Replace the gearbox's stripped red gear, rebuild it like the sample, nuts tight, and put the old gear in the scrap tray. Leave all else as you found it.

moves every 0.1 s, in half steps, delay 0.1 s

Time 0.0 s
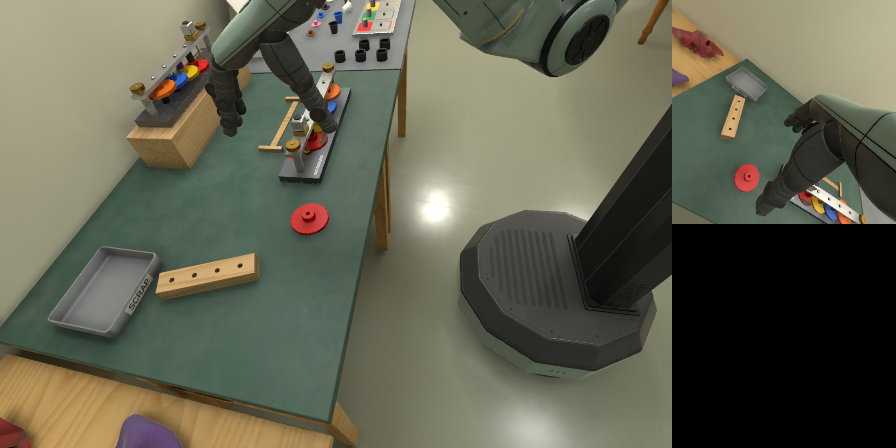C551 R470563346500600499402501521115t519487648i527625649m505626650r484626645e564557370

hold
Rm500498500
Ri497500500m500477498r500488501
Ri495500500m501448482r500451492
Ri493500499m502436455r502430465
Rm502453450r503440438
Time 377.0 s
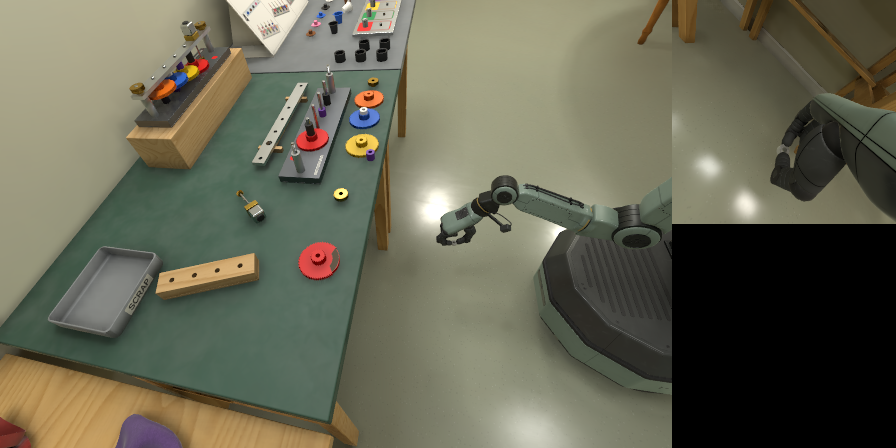C551 R564752417501600500400501500004t523539629i525570631m508553578r487551569e673708388

R467454481500494500500
R468452479499494502500
R469454478497494501500
R468454479498494499500
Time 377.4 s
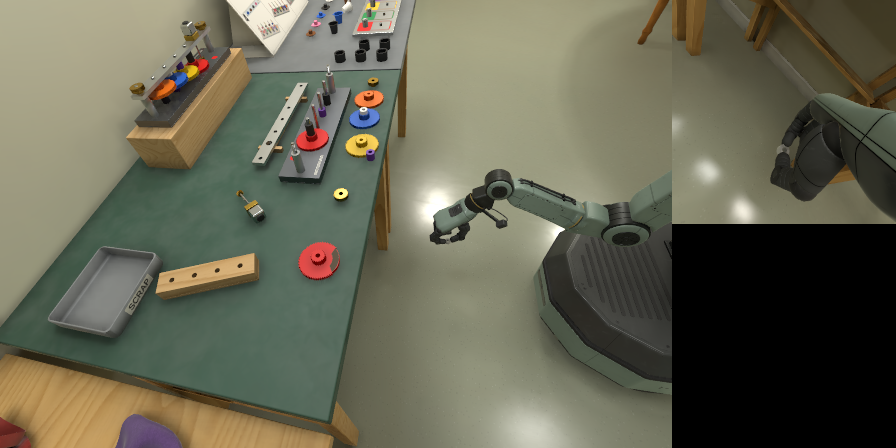C551 R556741412500600500400500495004t523539629i525570631m508553578r487551569e665706390

R468454479500494500500
R469454478500494500500
R471452479500494500500
R470450480500494500500
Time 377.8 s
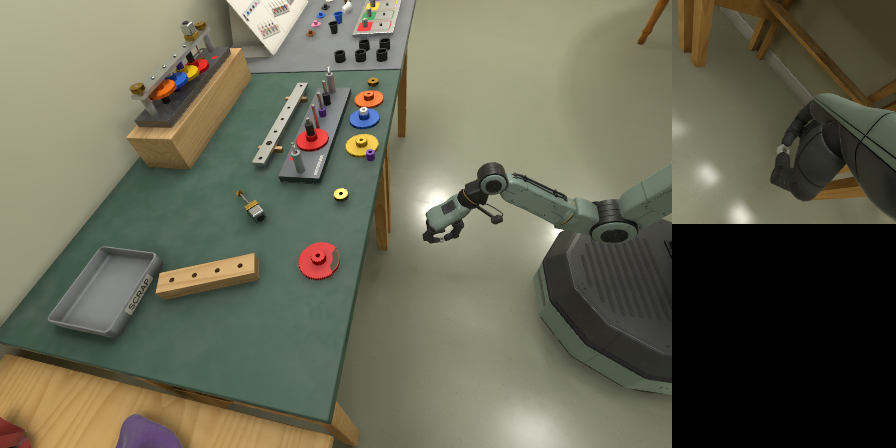C551 R549731407501600500400501490004t523539629i525570631m508553578r487551569e657703391

R474456481500494500500
R478464483
R483474486498496499500
R488484490
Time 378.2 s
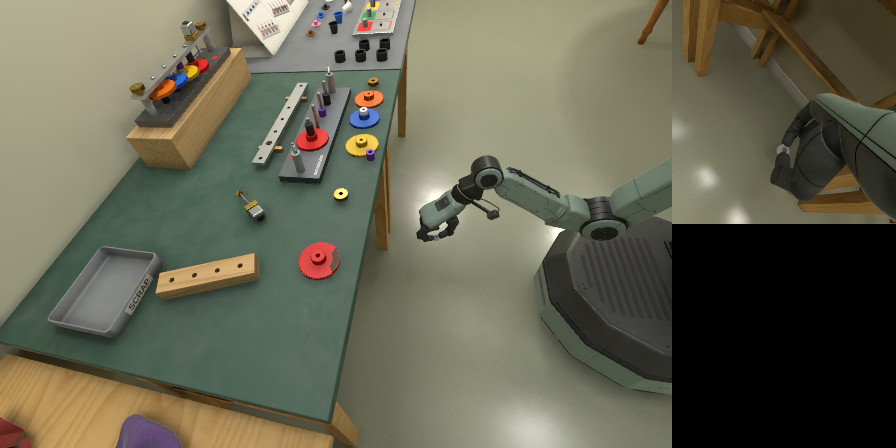C551 R544722403501600500401501487004t523539629i525570631m508553578r487551569e649700392

R493492496
hold
R500500500
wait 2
R500496500
R500490500e503492499
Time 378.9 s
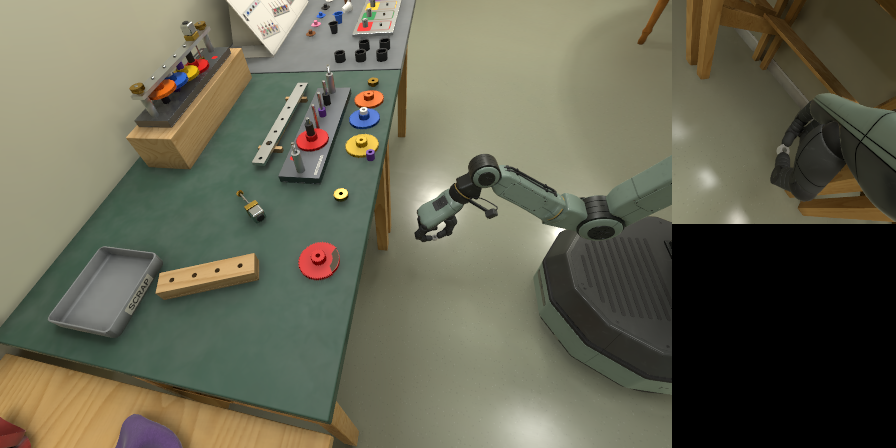C551 R542720402501600500401501485004t523539629i525570631m508553578r487551569e647699392

R500484500e503484499
R502478501e503478499
R502472501e503472499
R500466500e503466499
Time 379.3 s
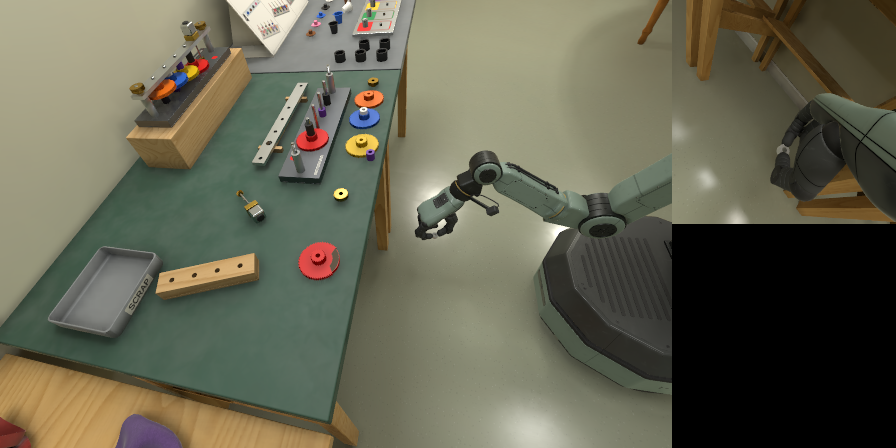C551 R543717402501600500401501485004t523539629i525570631m508553578r487551569e647696392

R500460500e501462498
R500456500e500460500
R500450500e497458501
R500452500e498460499
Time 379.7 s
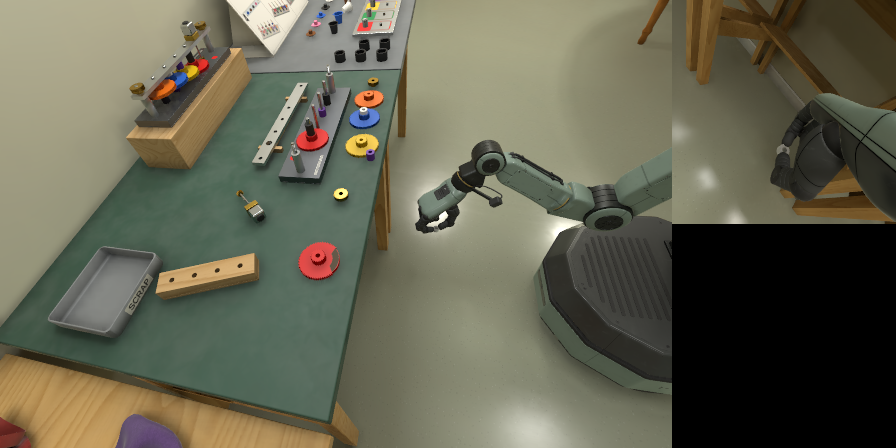C551 R543708402501600500401501485004t523539629i525570631m508553578r487551569e647687392

R498456499e500460500
R498460499e501460498
R500462500e503460499
R500462500e503460499
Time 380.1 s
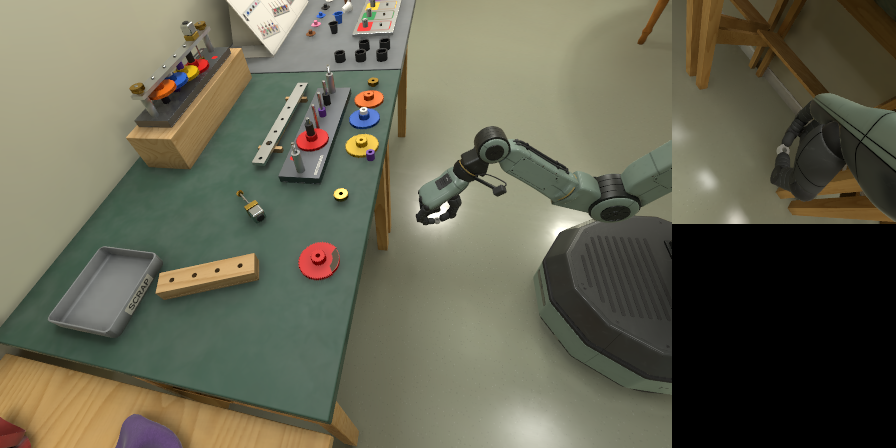C551 R543698402501600500401501486004t523539629i525570631m508553578r487551569e646678392

R499460502e502460501
R499458502e500460500
R500456500e500460500
R500458500e503460499
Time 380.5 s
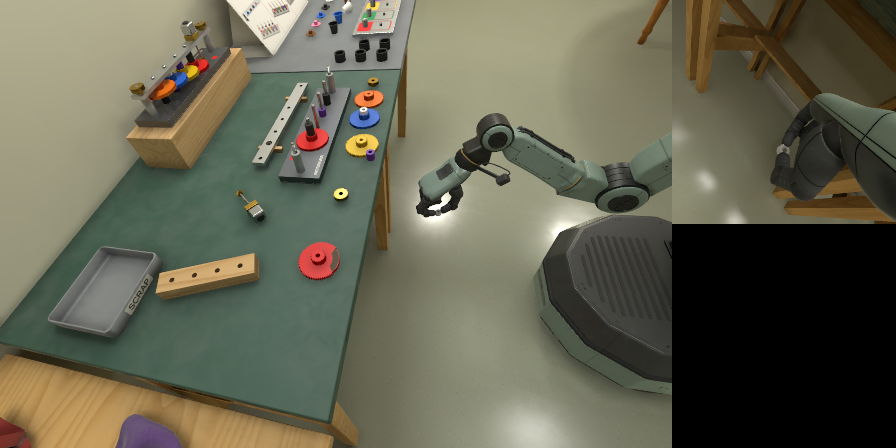C551 R542689402501600500401501485004t523539629i525570631m508553578r487551569e646669392

R500458500e503460499
R500460500e503460499
R500458500e501460498
R500460500e503460499
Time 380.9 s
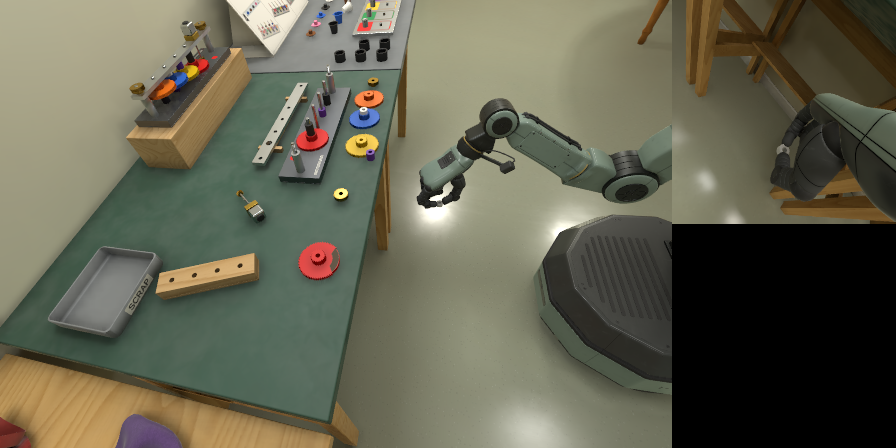C551 R543679402501600500401501486004t523539629i525570631m508553578r487551569e646659392

R500462500e503460499
R500458500e501460498
R500458500e500460500
R500460500e503460499
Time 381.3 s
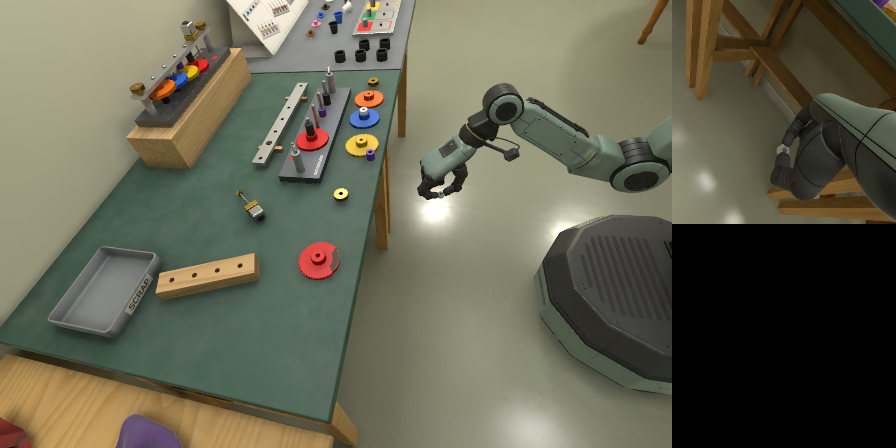C551 R543670402501600500401501485004t523539629i525570631m508553578r487551569e646650392

R500458500e503460499
R500458500e501460498
R500462500e503460499
R500460500e503460499
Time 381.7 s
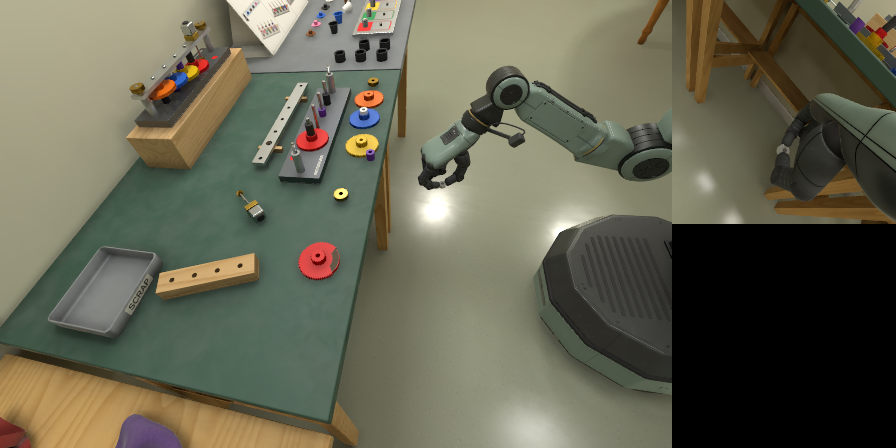C551 R543661402501600500401501486004t523539629i525570631m508553578r487551569e646641392

R500456500e500460500
R500458500e500462500
R500464500e503462499
R500462500e503460499
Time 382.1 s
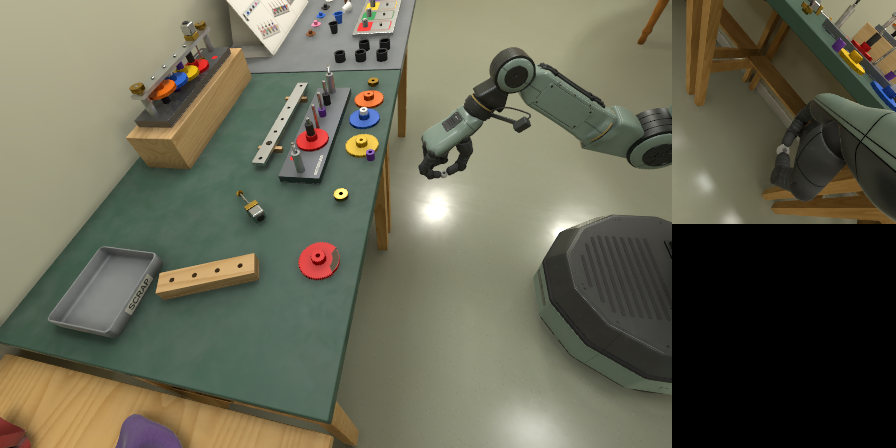C551 R543652402501600500401501485004t523539629i525570631m508553578r487551569e646632392

R500456500e500458500
R500456500e500460500
R500462500e501462498
R500464500t501504499i500496498e503462499
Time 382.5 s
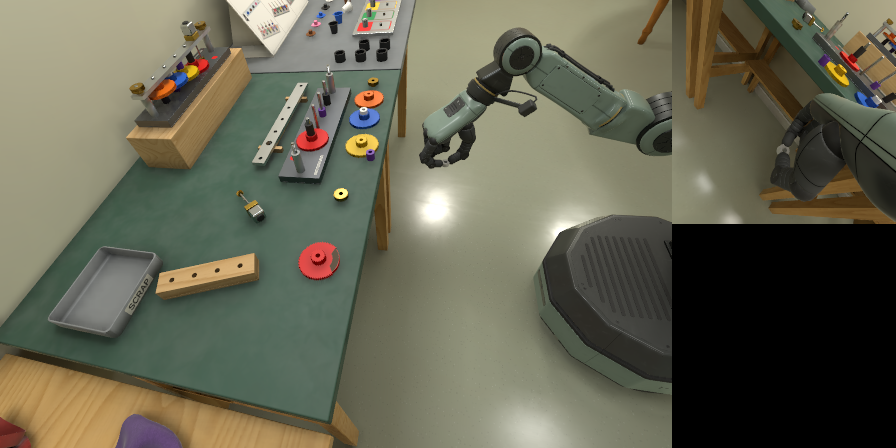C551 R543643402501600500401501485004t523539629i525570631m508553578r487551569e646623392

R500462500e503460499
R500458500e500460500
R500458500e500462500
R500460500e500462500
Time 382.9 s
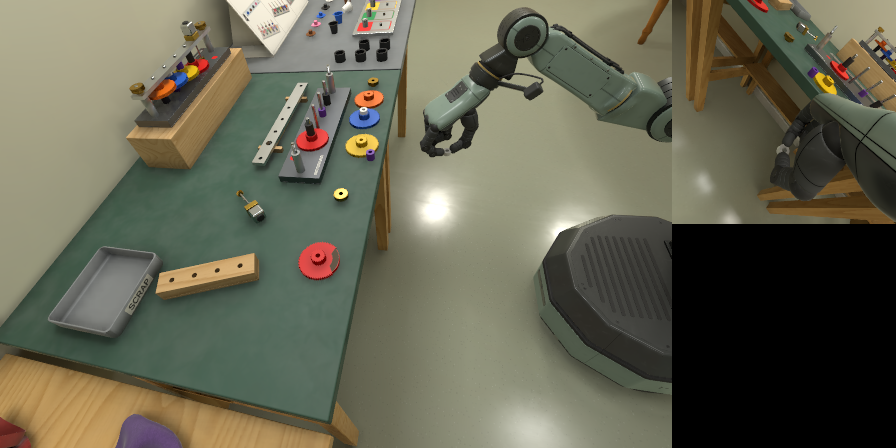C551 R543634402501600500401501485004t523539629i524570631m508553578r487551569e646614392

R500462500e503462499
R500464500e503462499
R500468500e503462499
R500472500e506464499
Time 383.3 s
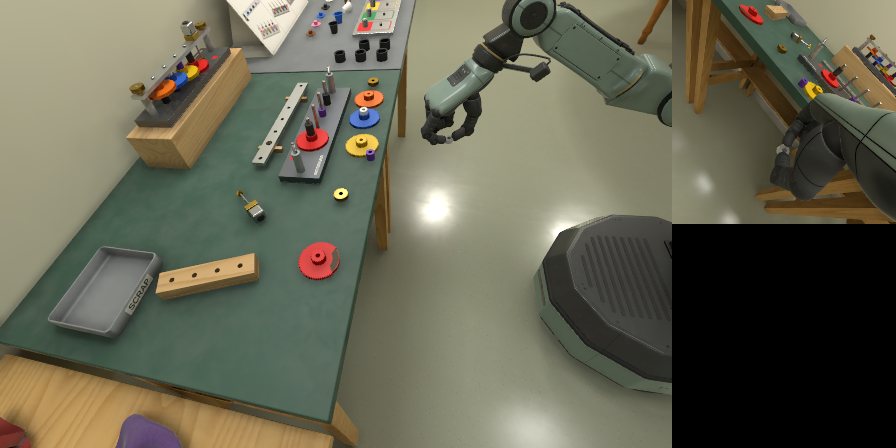C551 R543625402501600500401501486004t523539629i524570631m508553578r487551569e646605392

R500478500e506474499
R500486500
R500492500e501494498
hold
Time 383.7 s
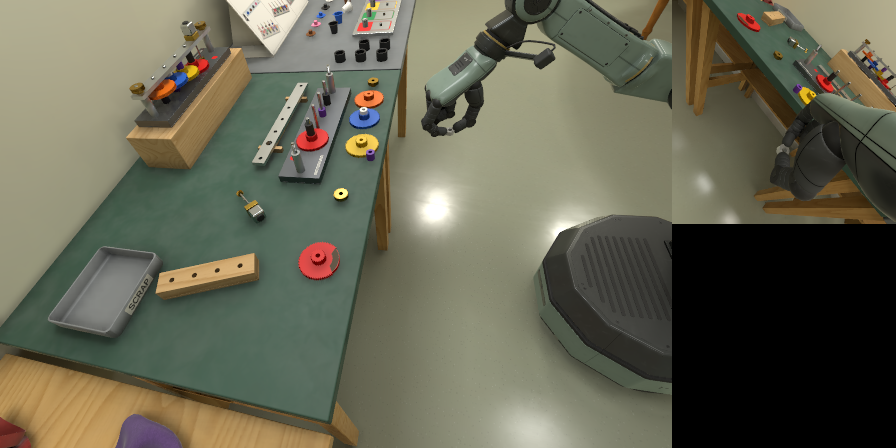C551 R543621402501600500401501485004t523539629i524570631m508553578r487551569e647599392

hold
hold
hold
R500496500
R500486500e503488499
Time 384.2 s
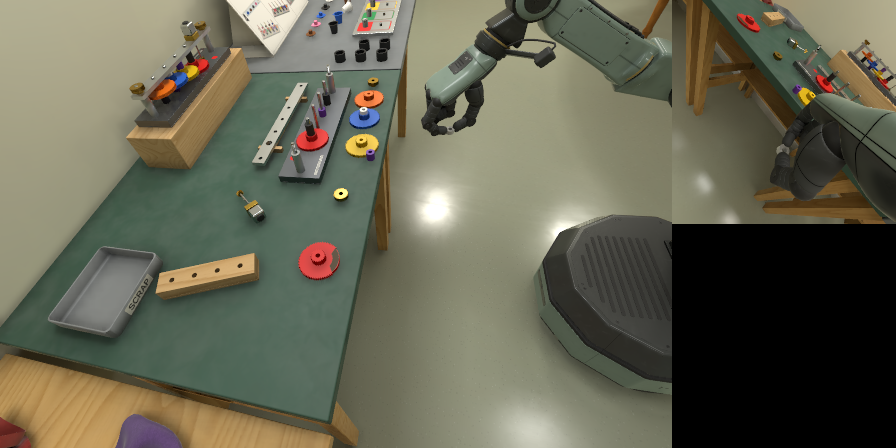C551 R543620402501600500401501486004t523539629i524570631m508553578r487551569e647599392

R500472500e503472499
R500460500e501462498
R500452500e497458501
R500448500e497458501
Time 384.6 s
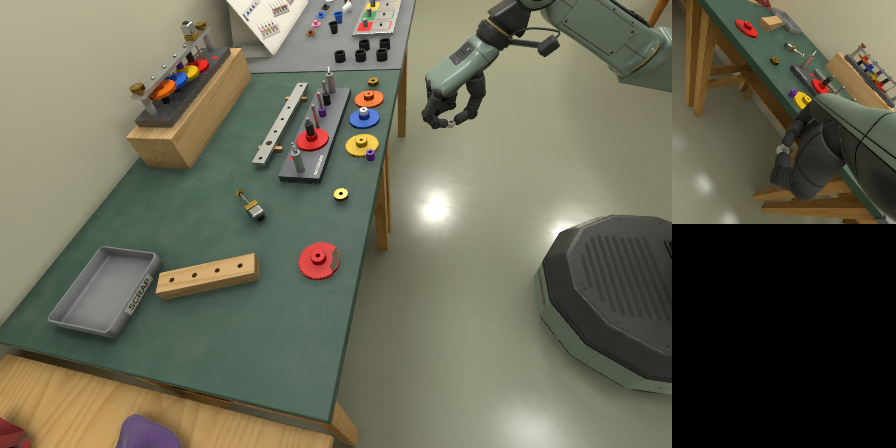C551 R543615402501600500401501486004t523539629i524570631m508553578r487551569e647593392

R500454500e500460500
R500460500e500460500
R500462500e503460499
R500460500e503460499
